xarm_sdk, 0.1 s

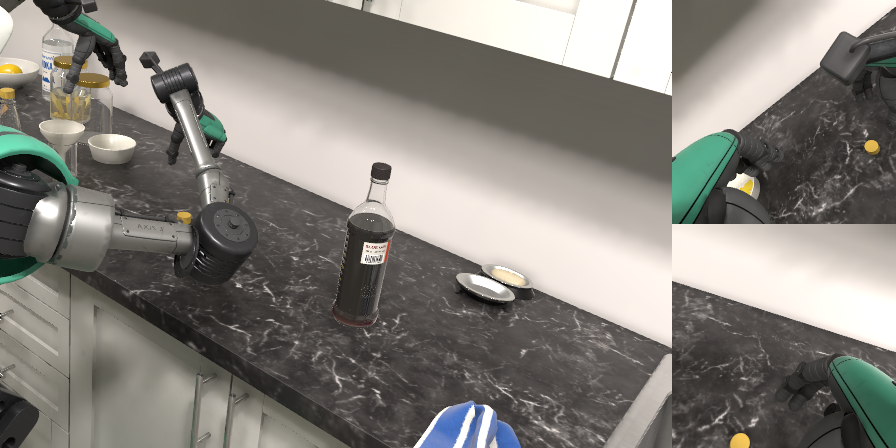R 558 -14 165, 5 35 -93, 99 -13 1, 58, tips 15 10 124, 24 83 126, 6 83 125, -10 40 66, -21 39 60. L 446 124 282, 0 0 -100, -100 0 0, 96, tips 15 12 123, 21 -106 124, 4 -106 125, -13 -107 122, -28 -104 102. Camera -452 -1014 706, 77 49 -41, 59 -80 15
right.set_servo_cartesian([557.5, -14.4, 164.5, 179.6, -20.9, 82.9])
right.set_gripper_position(513)
right.move_thumb(15.0, 10.4, 124.4)
right.move_index(23.8, 83.3, 125.6)
right.move_middle(6.1, 83.5, 125.4)
right.move_ring(-9.9, 40.4, 66.3)
right.move_little(-20.9, 38.7, 59.7)
left.set_servo_cartesian([446.4, 124.4, 282.3, -180.0, 0.0, -90.0])
left.set_gripper_position(850)
left.move_thumb(15.0, 12.0, 123.1)
left.move_index(21.1, -105.7, 124.2)
left.move_middle(4.0, -106.2, 125.3)
left.move_ring(-12.6, -106.9, 121.5)
left.move_little(-28.1, -104.4, 102.2)

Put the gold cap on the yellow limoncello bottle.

right.set_servo_cartesian([569.5, 1.1, 114.0, 180.3, -20.1, 82.2])
right.move_thumb(15.1, 10.3, 124.4)
right.move_index(23.9, 83.2, 125.7)
right.move_middle(6.8, 82.9, 125.3)
right.move_ring(-10.0, 40.6, 66.2)
right.move_little(-20.6, 38.7, 59.8)
left.set_servo_cartesian([446.7, 124.0, 282.4, -180.0, 0.0, -90.0])
